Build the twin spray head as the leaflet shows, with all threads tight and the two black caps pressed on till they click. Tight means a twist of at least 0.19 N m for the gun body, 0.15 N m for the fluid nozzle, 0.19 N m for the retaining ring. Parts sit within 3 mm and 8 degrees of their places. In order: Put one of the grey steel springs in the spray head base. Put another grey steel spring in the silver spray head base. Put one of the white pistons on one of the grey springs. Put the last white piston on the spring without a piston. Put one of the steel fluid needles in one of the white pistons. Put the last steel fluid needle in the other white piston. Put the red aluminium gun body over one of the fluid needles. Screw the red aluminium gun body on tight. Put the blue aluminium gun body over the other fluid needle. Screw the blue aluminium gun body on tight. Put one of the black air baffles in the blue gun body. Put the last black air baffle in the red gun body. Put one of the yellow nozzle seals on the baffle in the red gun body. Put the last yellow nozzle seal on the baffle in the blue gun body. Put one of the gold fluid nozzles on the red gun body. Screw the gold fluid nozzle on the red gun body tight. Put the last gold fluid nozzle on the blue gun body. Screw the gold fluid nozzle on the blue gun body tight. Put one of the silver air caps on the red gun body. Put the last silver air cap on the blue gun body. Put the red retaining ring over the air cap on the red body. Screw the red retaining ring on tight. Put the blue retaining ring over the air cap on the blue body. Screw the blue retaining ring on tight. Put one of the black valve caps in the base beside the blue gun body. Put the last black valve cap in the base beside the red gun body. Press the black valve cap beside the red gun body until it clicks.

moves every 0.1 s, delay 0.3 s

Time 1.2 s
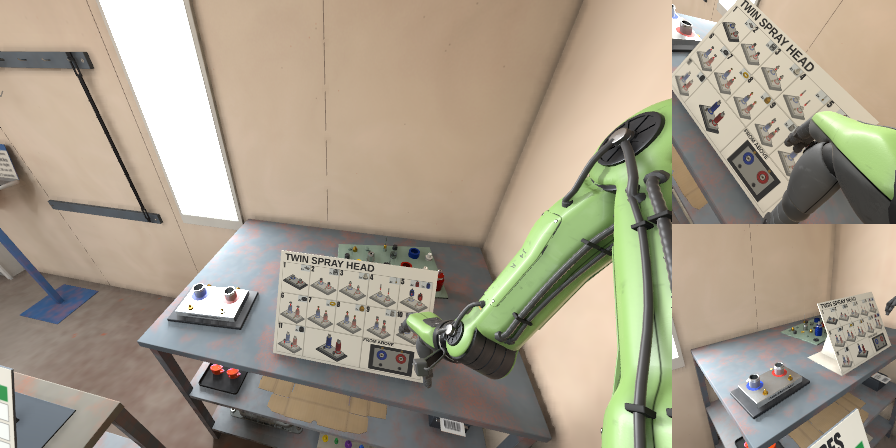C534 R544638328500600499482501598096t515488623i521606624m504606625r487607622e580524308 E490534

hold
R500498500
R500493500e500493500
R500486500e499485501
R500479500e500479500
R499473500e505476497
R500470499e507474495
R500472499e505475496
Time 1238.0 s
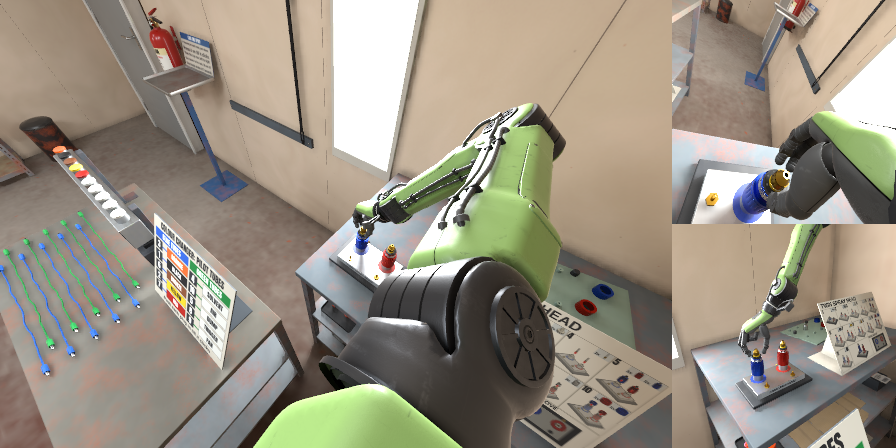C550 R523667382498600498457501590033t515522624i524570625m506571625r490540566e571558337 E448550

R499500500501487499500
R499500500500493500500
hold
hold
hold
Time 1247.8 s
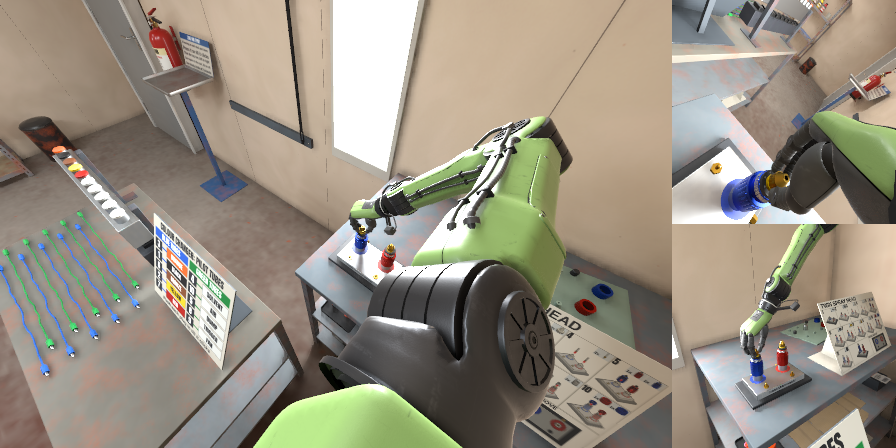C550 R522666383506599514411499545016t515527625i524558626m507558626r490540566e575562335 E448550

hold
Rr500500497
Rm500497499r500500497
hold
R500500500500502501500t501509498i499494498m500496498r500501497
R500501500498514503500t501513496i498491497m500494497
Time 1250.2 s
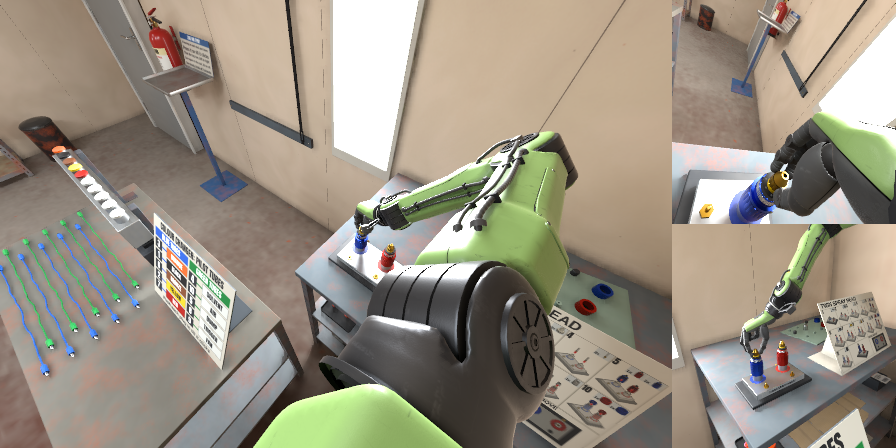C550 R523666384493600505464493593016t510528624i526558626m506560625r490543556e578566331 E448550

Rr500499505
Rt502502500r500499505
hold
hold
hold
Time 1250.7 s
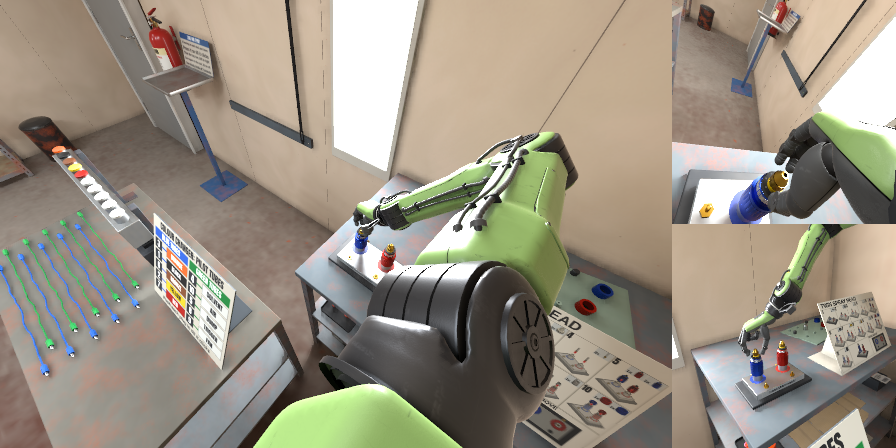C550 R523666383493600505464493593032t514523625i524570626m506569625r490541562e578566331 E448550

R499500499500494498500
R499500499501487496500
R499500500501483495500
R499500499501483495500
R499501499501483495500
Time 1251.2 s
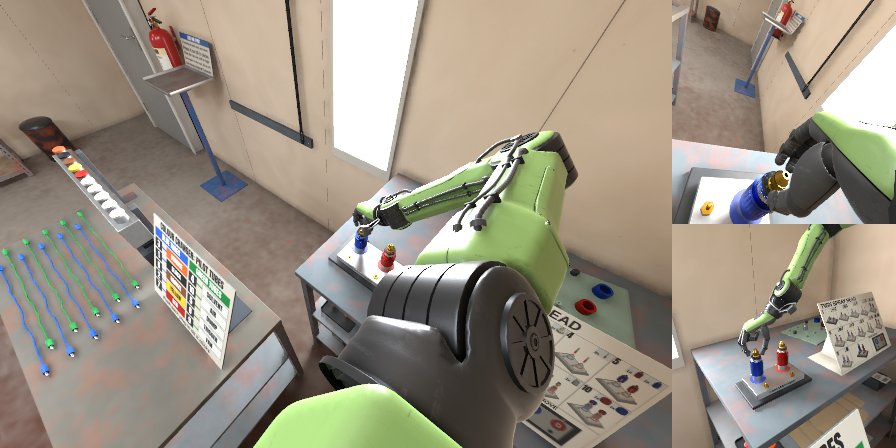C550 R523666383495600505459493591031t515524625i524570626m506570625r490541566e578566332 E448550

R498500500502484495500
R499500500502484495500
R499500500502483495500
R500500499502483496500
R499499499502483496500
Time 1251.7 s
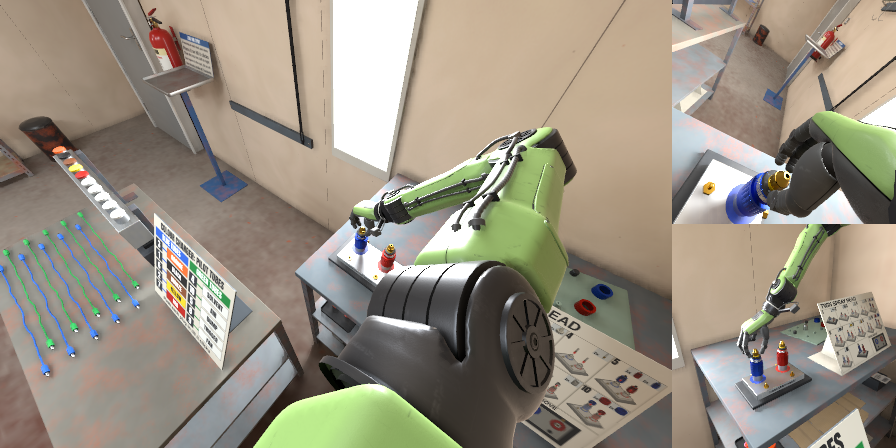C550 R522667383502600507433496574031t515524625i524570626m506570625r490541566e577565332 E448550

R499498499502484496500
R499498499502485497500
R500499500502490498500
hold
hold
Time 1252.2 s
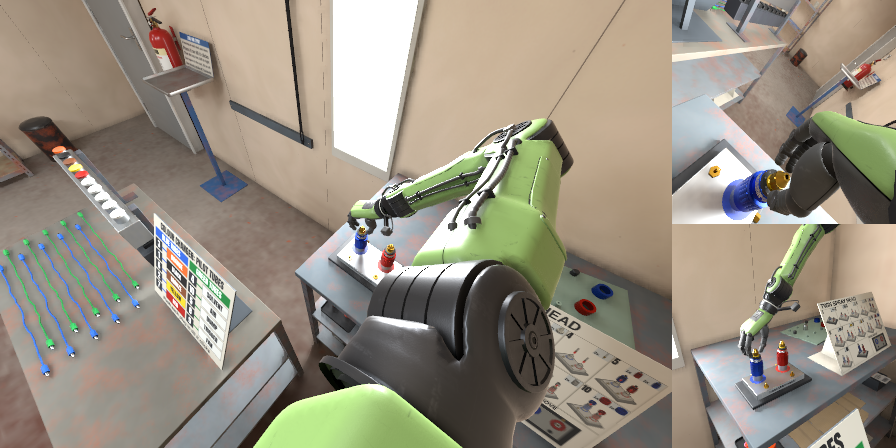C550 R522666383506599512414499551031t515524625i524570626m506570625r490541566e575562334 E448550

hold
Rt500506500i500494500m500495500
hold
Rt500505500i500493500m500495500
Ri500493500m500495500
Rt500500499i500494500m500495500
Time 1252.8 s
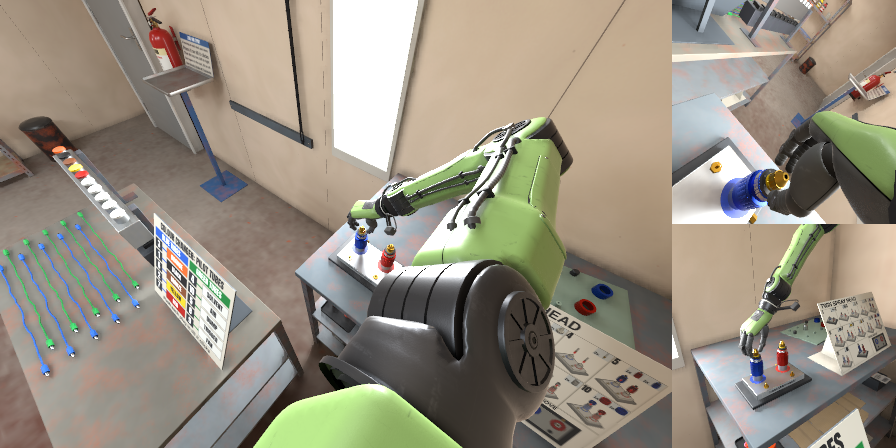C550 R522666383507599514411499545028t515525625i524569626m506568626r490541566e575562334 E448550

Ri500493500m500495500
Ri500498500m500494500
Ri499499499m500494500
Ri499498498m500499499
Rt500505499i499493498m500499498r500500499
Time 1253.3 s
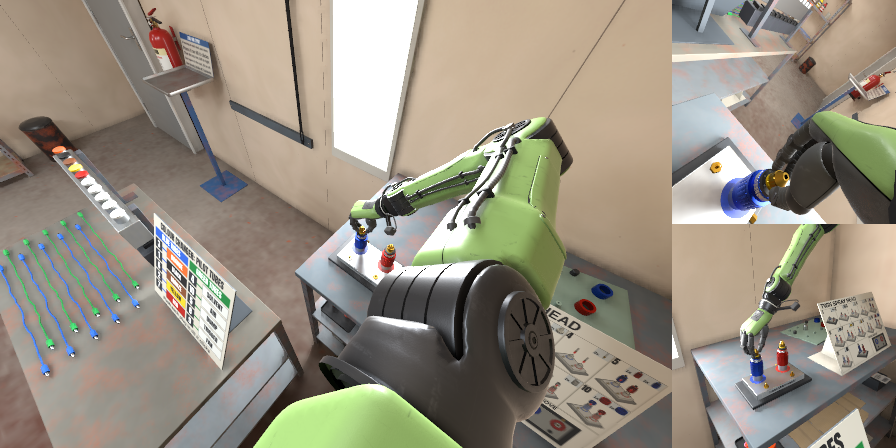C550 R522666383507599514411499545017t515528624i524560626m506560626r490541566e575562334 E448550

Rt501507499m500498498r500500497
hold
Ri499493498m500497499r500500497
Rr500500497
Rt500507498
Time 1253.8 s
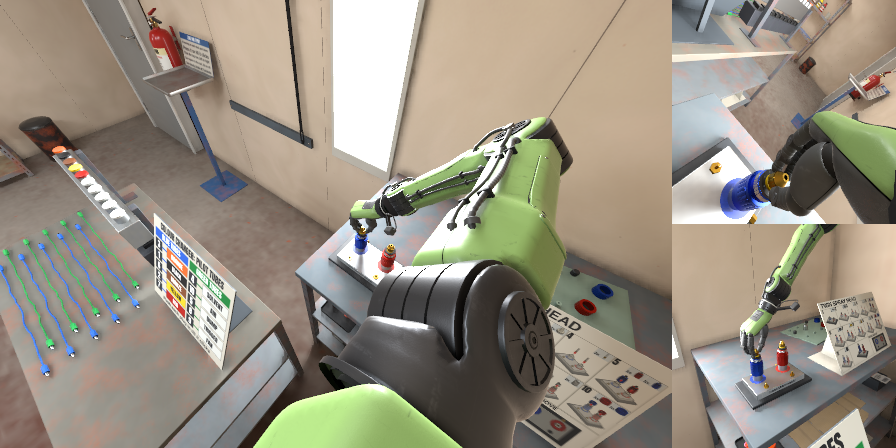C550 R522666383507599514411499545014t515528624i524558626m506558625r490541565e575562334 E448550

R500501499499508502500t501513496i498490497m500494497r500500497
R501502500496522505500t502521493i497487495m500490495
R501502500495532508500t503523492i496486495m499490495r500501497
R502501500495536509500t504524492i496486495m499489495
R502501500496537510500r500501498
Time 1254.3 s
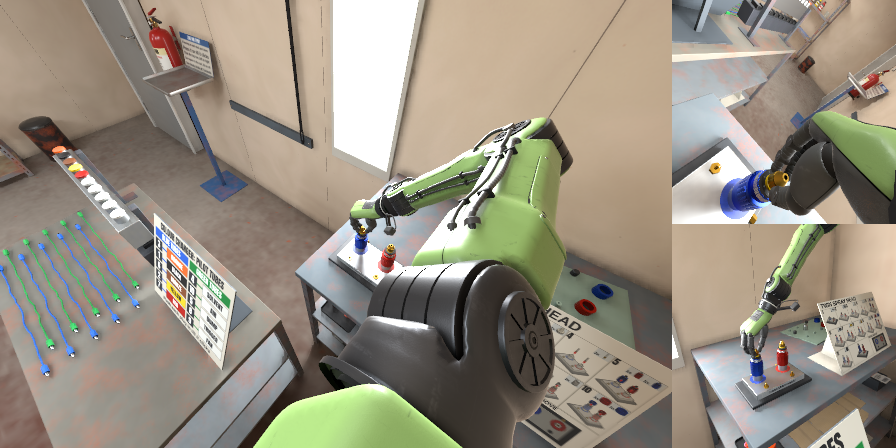C550 R522666383506599513413499549013t515529624i525557626m506557625r490541560e575562334 E448550

R504500501498538512500t508523493m500488495r500501499
R504499501499529510500
R503499500500516505500t513522492m499486493r500501499
R502499500500505501500
hold
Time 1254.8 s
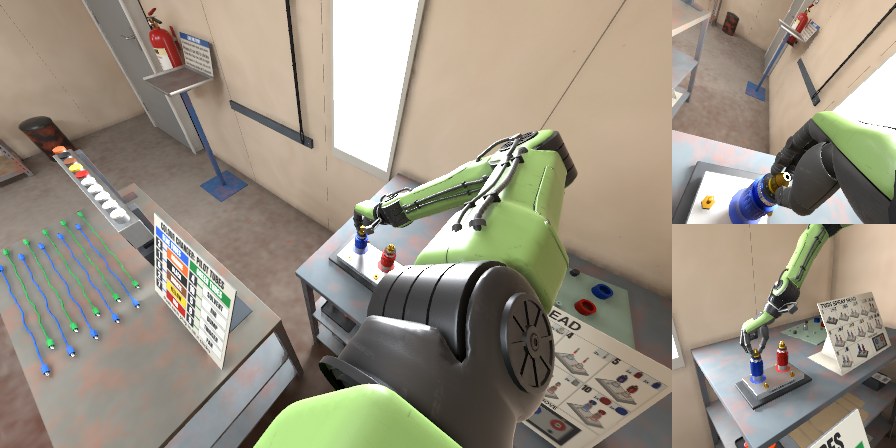C550 R523667383494600505458493590010t508531623i524554626m506558625r490542557e578566331 E448550

Rt514522493
hold
Rt508511498i498493498m500493497
Rt499500500i500499500m501500500
Rt499498500i500501500m500501500
Rt500497499i499502499m500502499
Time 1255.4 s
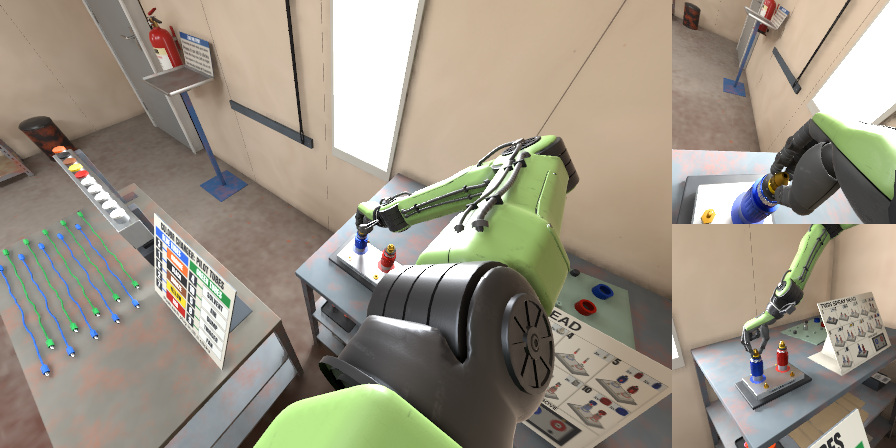C550 R523666383490599506471492595010t509532623i525555626m506558626r490543556e579567331 E448550

Rt501496499i499503499m499503499
R501500500t502493500i499511499m500509500r500499502
Rt504491501i500517498m500511500r500499505
Rt504495501i499513499r500499505
Rt504498501i499505500r500499506
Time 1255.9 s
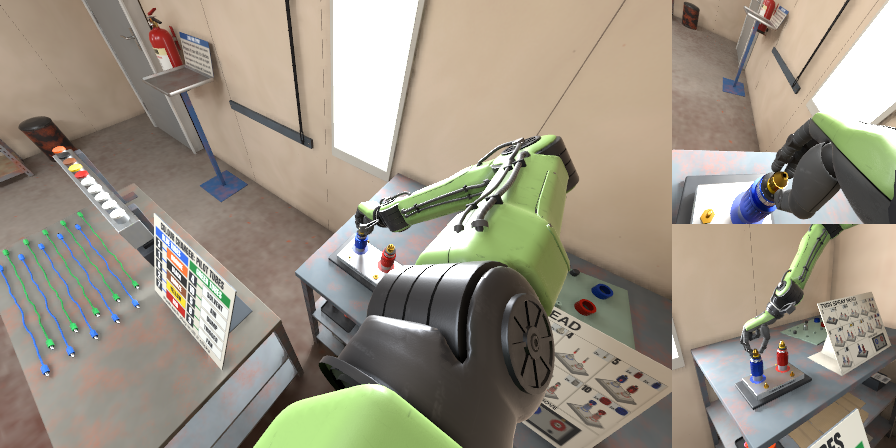C550 R523666383491599506471492595018t509528623i525560626m506562625r490543556e579567331 E448550

Ri499499501r500499505
Rr500499504
hold
hold
R499501500500494498500
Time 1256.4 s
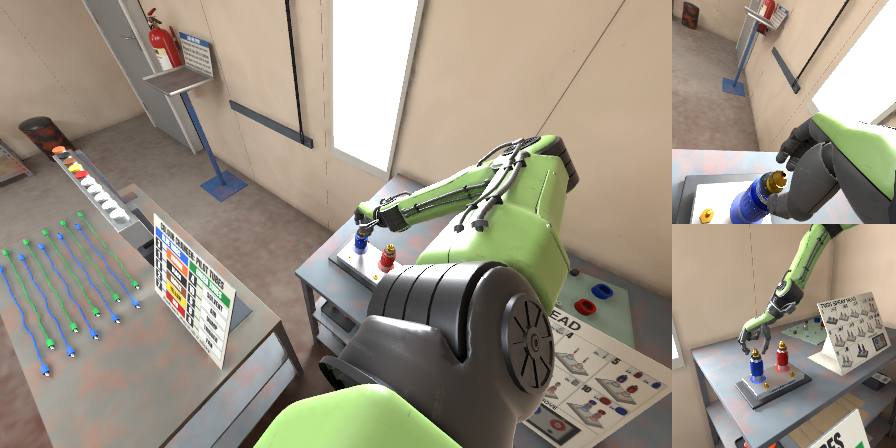C550 R523666383491599506471492595036t514521624i524573625m506572625r490541564e579567331 E448550

R498501500500488496500
R498501500501484495500t501501500
R499501500501484494500
R499501499501484495500
R499501499501485495500
R499500499501485495500
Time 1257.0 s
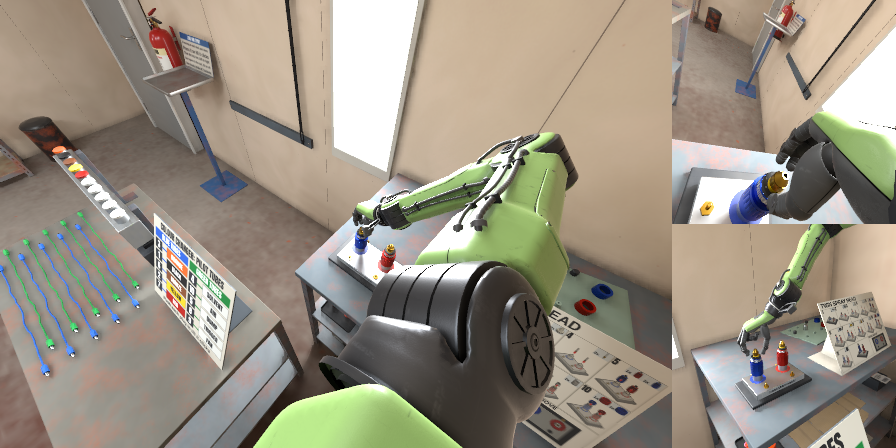C550 R523667383494600505458493590036t514521624i523572626m506572625r490540566e578566331 E448550

R499500499501484495500
R499500500502484496500
R499499500502484496500
R499499499502485496500
R500499499502484496500
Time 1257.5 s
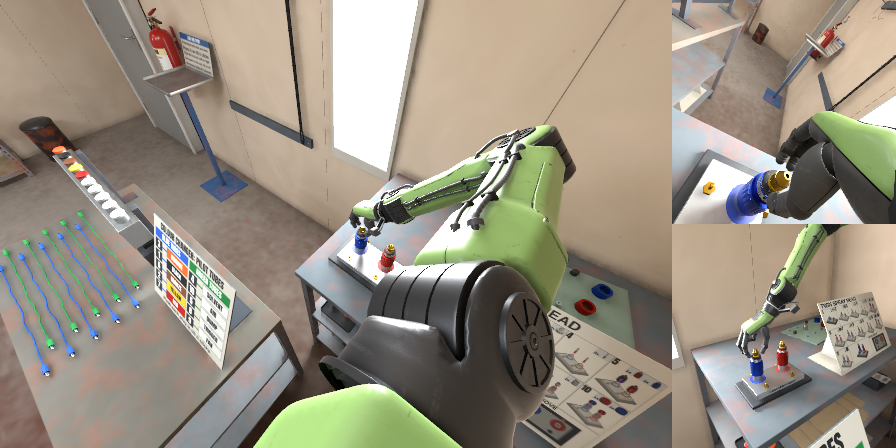C550 R522667383502600507434496575035t515522624i523572626m506572625r490540566e576564333 E448550

R500499500502484497500
R500498500502485497500
R500499500502491498500
hold
hold
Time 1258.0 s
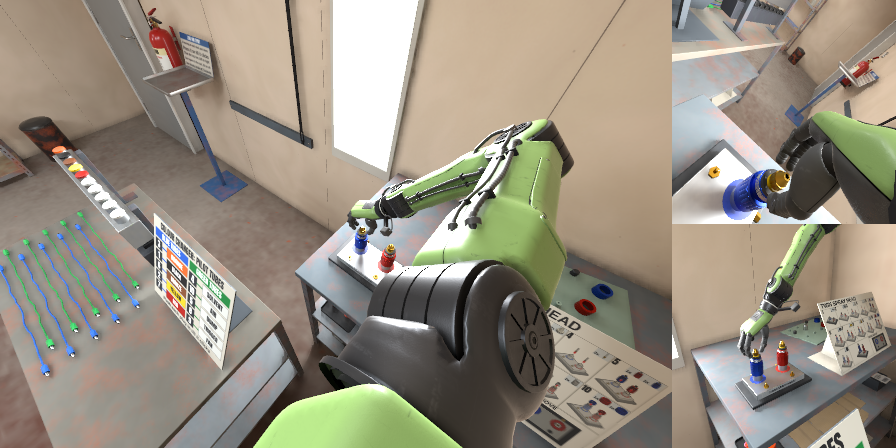C550 R522666383506599512415499552035t515522624i523572626m506572625r490540566e575562334 E448550

hold
Rt500504500i500495500m500495500
hold
Rt500504500i500494500m500495500
Rt500504500i500494500m500495500
Ri500494500m500495500
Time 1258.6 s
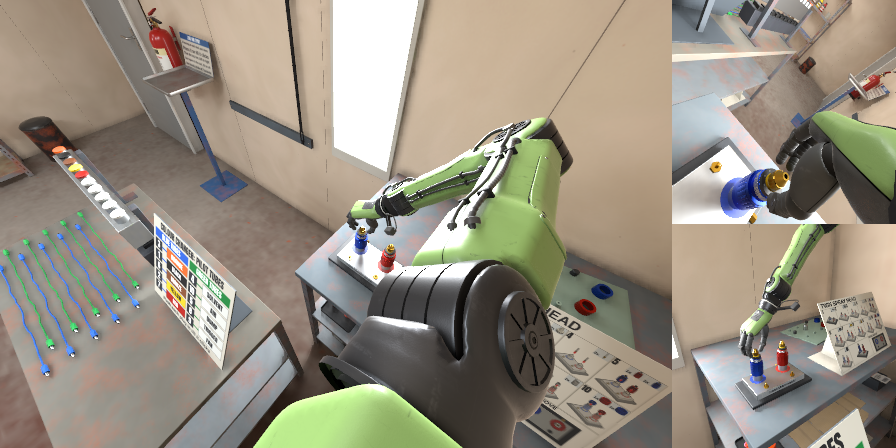C550 R522666383507599514411499545033t515523624i523571626m506571625r490540566e575562334 E448550

Rt500503500i500494500m500495500
Rt500504500i500494500m500495500
Ri500494500m500495500
Rt500499500i500499499m500495500
Rm500495500
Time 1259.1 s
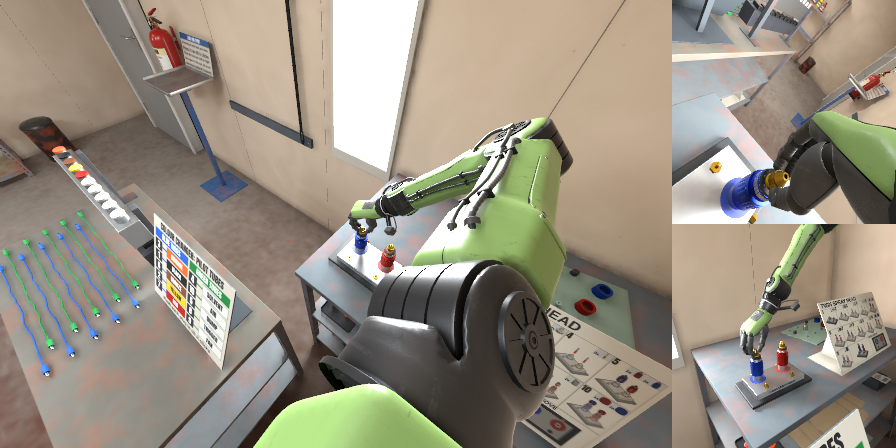C550 R522666383507599514411499546018t515528624i523561626m506562625r490540566e575562334 E448550

Rt500505499i499495499m500499499
Rt501510498i499492499m500497498r500500498
Rt500508499i499493499m500498498r500500497
hold
Rr500500497
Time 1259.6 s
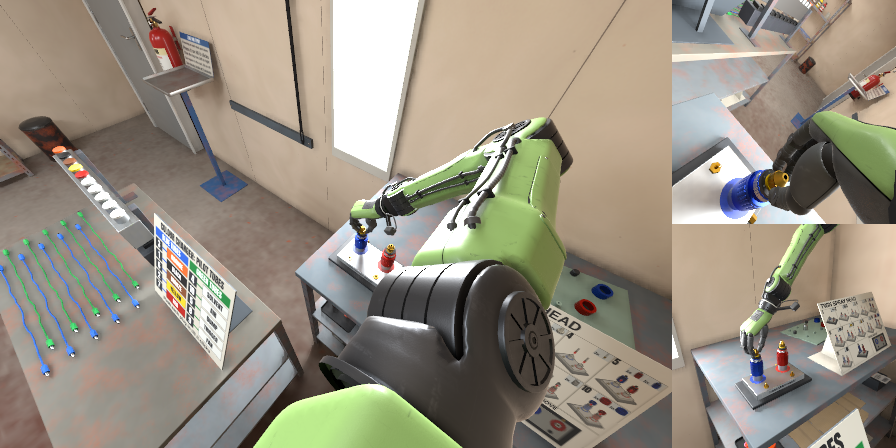C550 R522666383507599514411499546015t515528624i524560626m506557626r490540566e575562334 E448550

R500501500498508502500t501511497i498491497m500495498r500500497
R501502500496522505500t502518495i498488496m500493497
R501502500495532508500t503521493i498487495m500492496r500500497
R501502500496536509500t505523492i497487495m499491496
R502501500497537511500t508524491i497486494m499490495r500501498
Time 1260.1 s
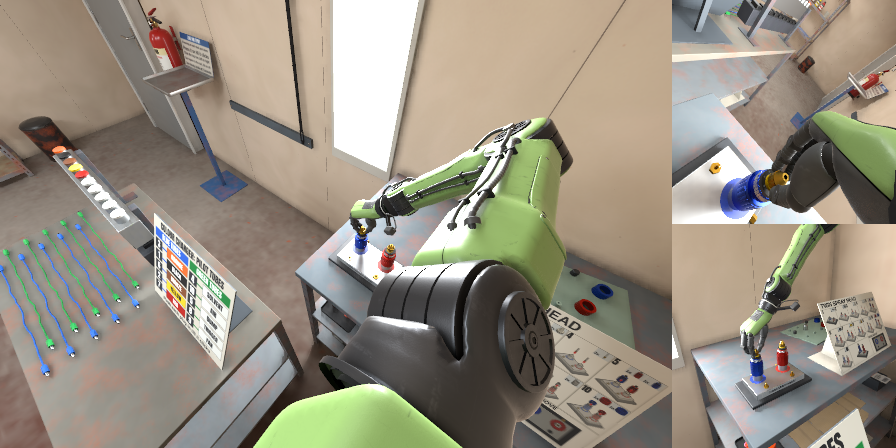C550 R522666383506599513413499549013t514530625i524559626m506558625r490540561e575562334 E448550

R502499500497538512500r500501498
R503498501498530510500t512523492
R502499501500516505500
Rt513522492i495487494r500501499
hold
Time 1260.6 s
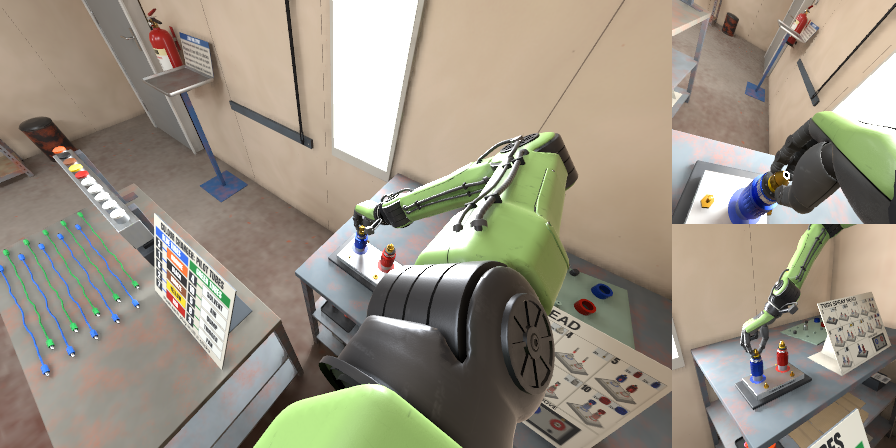C550 R523667383494600505458493590009t509532623i526556625m506558625r490541558e578566332 E448550

hold
R500499501500500500500t507511497i497493497m500494497
Rt499500500i500499500m500500501r500499500
Rt500499500i500501500m500502500
Rt501498500i500503500m500503500
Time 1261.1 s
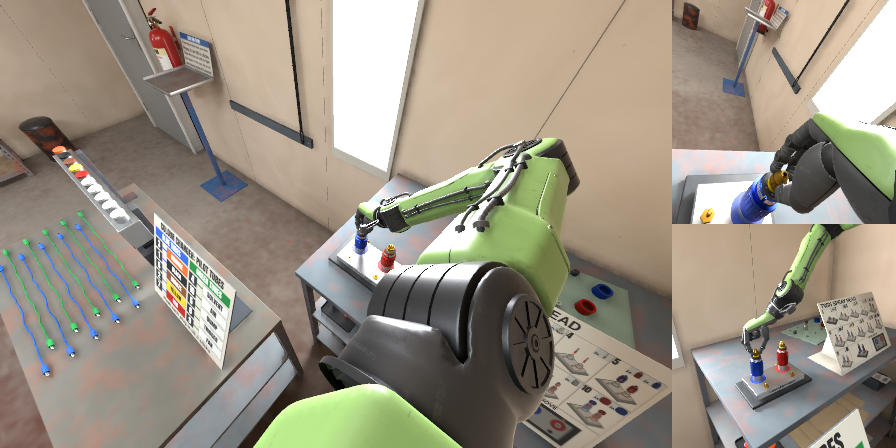C550 R523666383490599506471492595009t509533623i526556625m505557625r490542556e579567330 E448550

Rt501497500i500503500m500504500
Rt503493500i500511499m500508500r500500503
Rt504489501i499513500m500511500r500499505
Rt504494501i498510500r500499505
Rt503498500m501505500r500499506
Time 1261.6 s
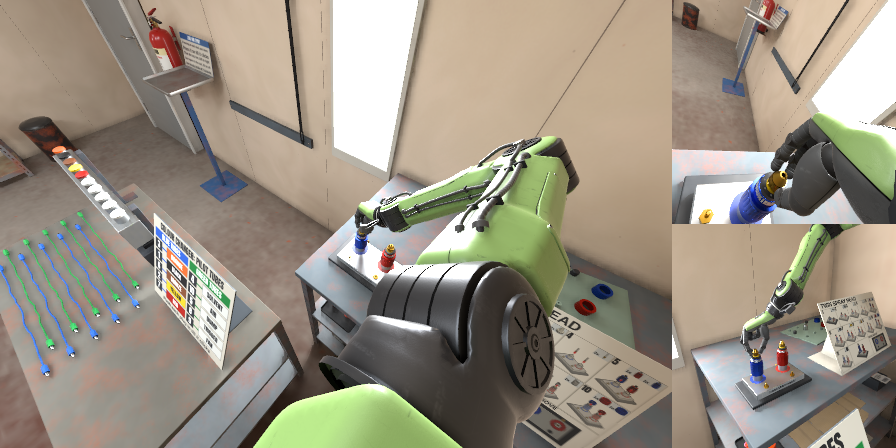C550 R523666384490599506471492595017t509529624i526560626m506562625r490541556e579567330 E448550

Rt502501500r500500505
Ri499500500
Rt501500500
Rr500500501
hold
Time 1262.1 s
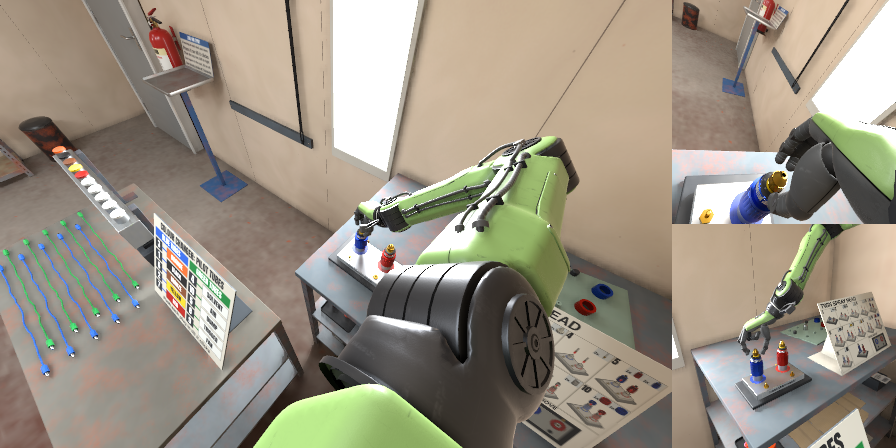C550 R523666383490599506471492595035t514522624i524572625m506572625r490540565e579567330 E448550

hold
R500497500e500497500
R500491500e500491500
R500483499e500483500
R500479499e500479500
R500481499e500482499
R500489499e500490499
Re500497500
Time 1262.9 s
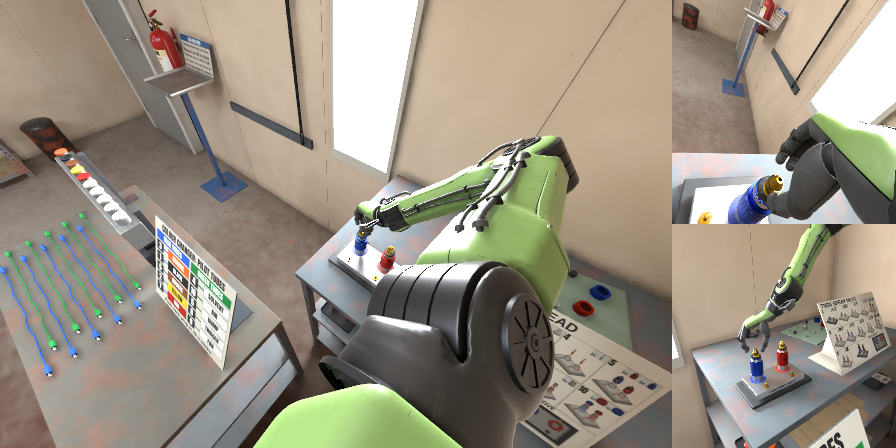C550 R523666384490599506471492595035t515522624i524572625m507572625r490540566e579566330 E448550

hold
hold
hold
hold
R500500500 B494500500
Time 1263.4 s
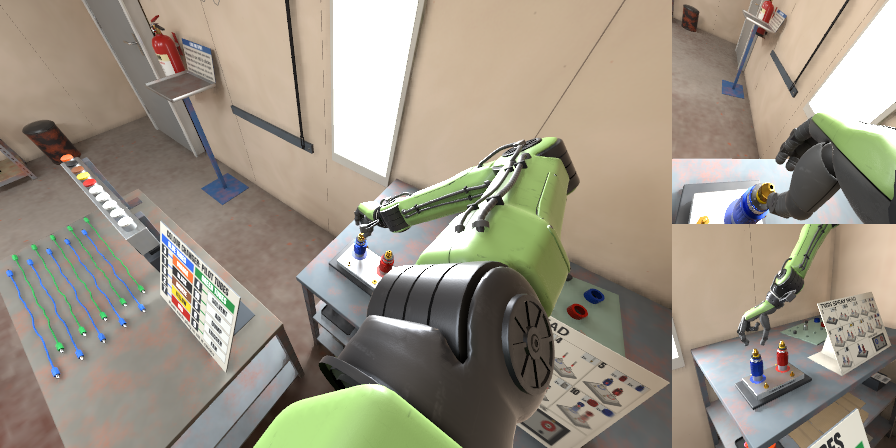C550 R523666383490599506471492595035t515522624i524572625m507572625r490540566e579567330 E448550

B481500500
B464500500
B452500499
B448500499
B453500500
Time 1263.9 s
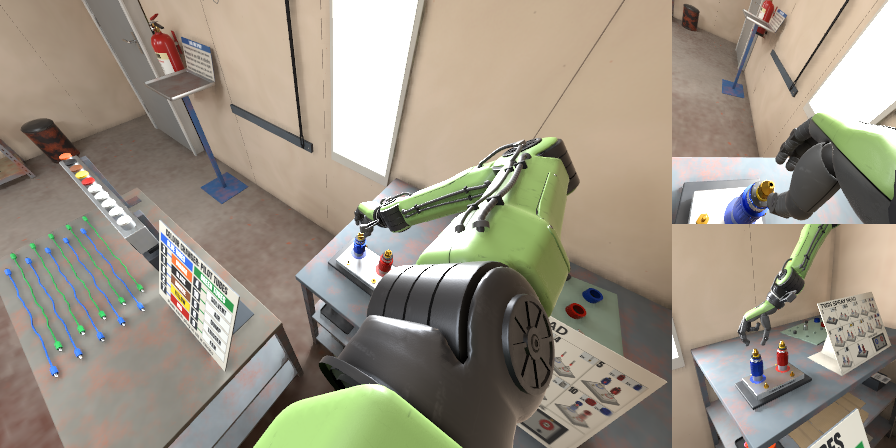C551 R524667383491599506471492595035t515522624i524572625m507572625r490540566e581567329 E448550

B464500500
B481500500
hold
hold
hold
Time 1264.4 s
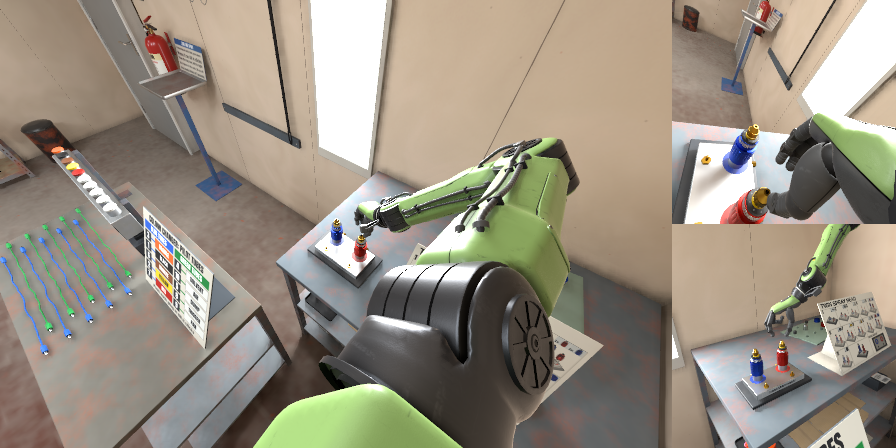C550 R522666384490599506471491595035t515522624i524572625m507572625r490540566e577568332 E448550

hold
hold
hold
hold
hold
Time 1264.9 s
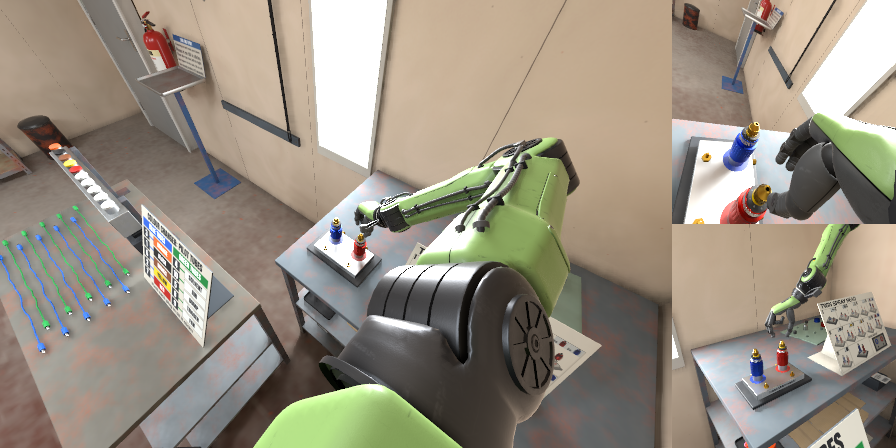C550 R523666383490599506471492595035t515522624i524572625m507572625r490540566e579567330 E448550

hold
hold
R499500499500494498500t500497500i500503500m500503500
R498501498501488496500
R497502499501484494500
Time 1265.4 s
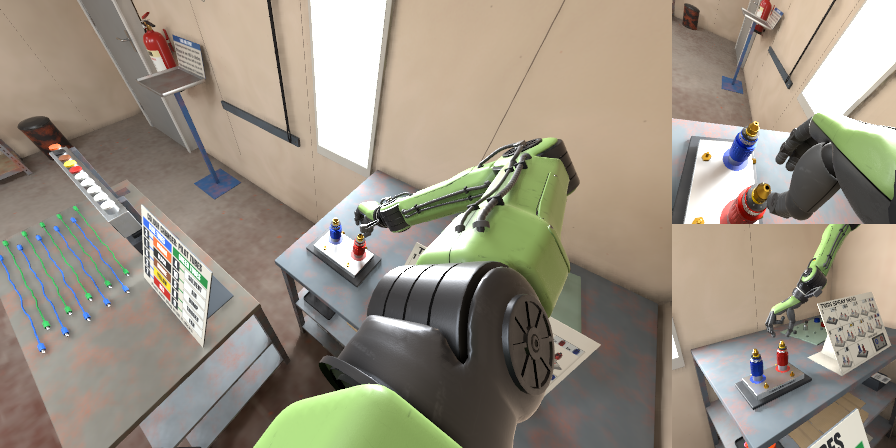C550 R523666383490599506471492595035t515522624i524572625m507572625r490540566e579567330 E448550

R497501499501484495500
R498500499501484495500
R498500498501485495500
R499500499502485495500
R498500499502484496500
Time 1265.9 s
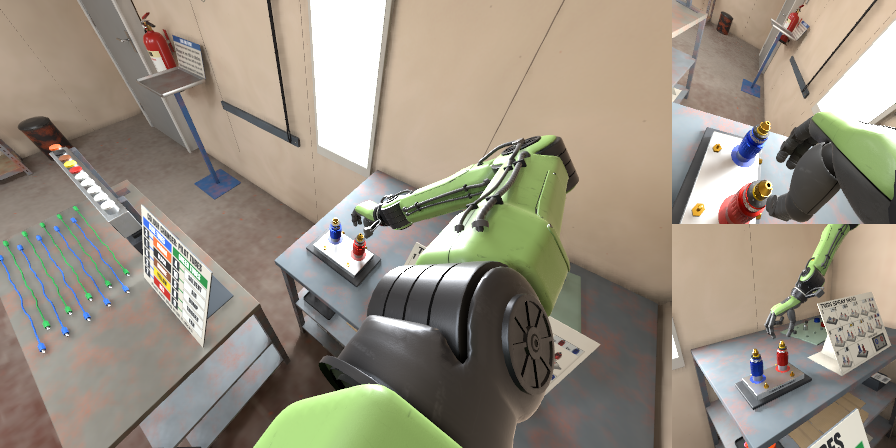C550 R522667383496600506452493587040t514519624i524575625m507575625r490540566e578567331 E448550

R498500499502484496500
R498499498502484496500
R498499498502484496500
R498499498503484497500
R499499499503485497500
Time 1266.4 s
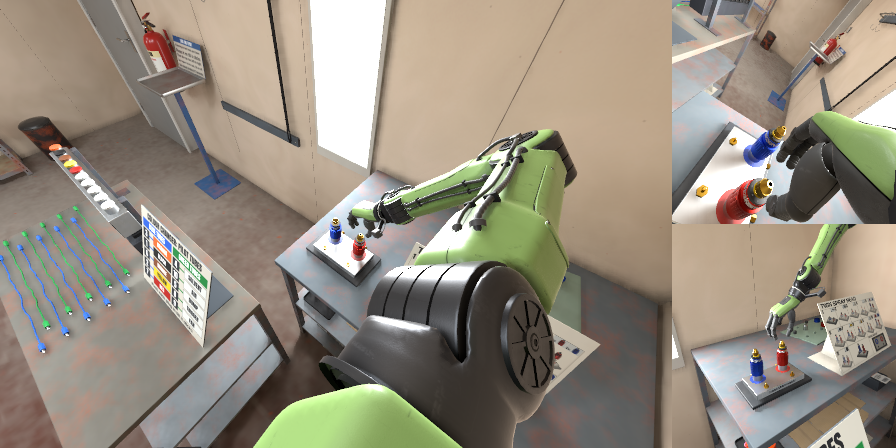C550 R522667382502600509429495570040t514519624i524575625m507575625r490540566e577565332 E448550

R499499499503486497500
R500499499502491498500
hold
hold
hold
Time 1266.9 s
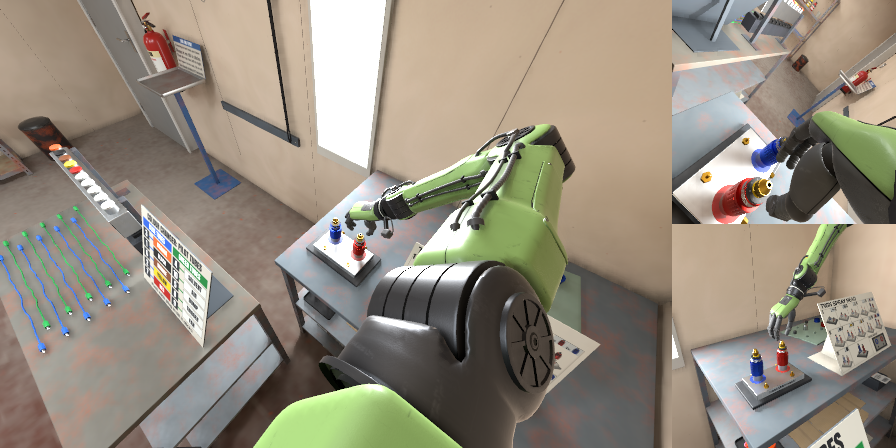C550 R521667382505599515412497548040t514519624i524575625m507575625r490540566e576564333 E448550

R500502499
R500508499e499508501
R499516500e500516500
R499521501e499520501
R499519501e499519501
R500511500e499511501
